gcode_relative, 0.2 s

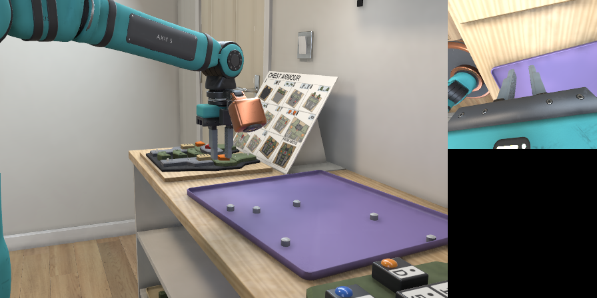R 520 348 91, 0 1 -100, 96 28 0, 26. Base. Camera 372 -739 333, 14 97 -21, 99 -14 0

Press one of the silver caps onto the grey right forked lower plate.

G91 G1 X-1.3 Y-57.5 Z-0.2 A0.0 B0.2 C0.8 S26.0
